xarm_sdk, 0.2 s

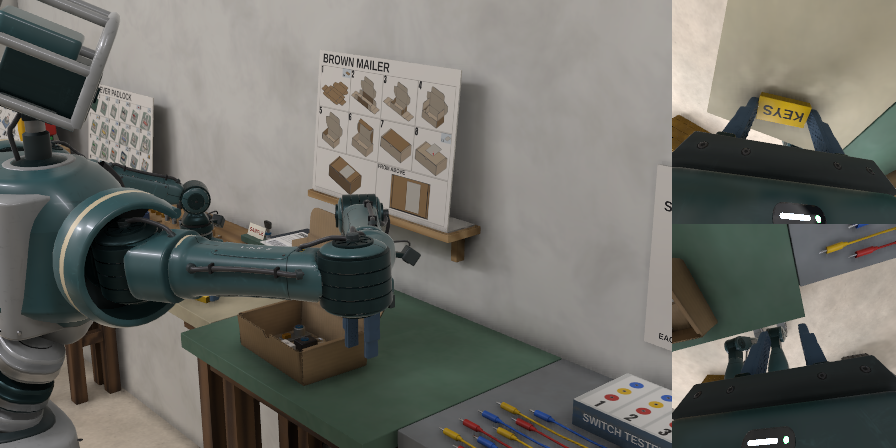R 399 -271 141, 0 0 -100, -6 -100 0, 40. L 492 377 16, 0 0 -100, 23 -97 0, 68. Base. Camera -481 -1338 768, 59 75 -30, 78 -62 -2
right.set_servo_cartesian([398.8, -270.9, 140.8, -179.8, -0.1, -3.2])
right.set_gripper_position(308)
left.set_servo_cartesian([492.3, 376.6, 15.9, -179.8, -0.2, 13.4])
left.set_gripper_position(526)
base.move(0.0, 0.0, 0.0)

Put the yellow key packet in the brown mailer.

right.set_servo_cartesian([398.9, -270.7, 141.0, -179.8, -0.1, -3.2])
left.set_servo_cartesian([492.1, 376.5, 16.1, -179.8, -0.2, 13.4])
left.set_gripper_position(467)
base.move(-0.1, 0.0, 0.0)
